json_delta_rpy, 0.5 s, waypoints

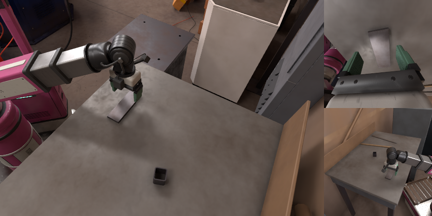R 142 614 53, 1 0 -100, 71 71 0, 84. Camera 665 564 656, -56 21 -80, 26 96 6

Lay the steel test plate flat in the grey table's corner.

{"arm": {"position": {"x": 31.7, "y": -16.5, "z": -18.9}, "rotation": {"roll": 0.0, "pitch": 0.4, "yaw": -0.5}}}
